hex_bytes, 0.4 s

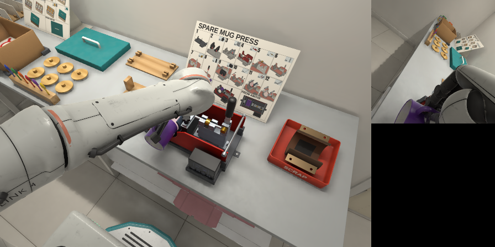R -104 574 411, 3 99 12, -79 -6 62, 0, tips 22 58 176, 35 70 178, 8 71 177, -14 61 79, -31 60 72. Base. Camera 730, -1 81 58, 100 2 0

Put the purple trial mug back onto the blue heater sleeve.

70E82081A800800800FFF800800800800800800800800800800800800800800800800800800
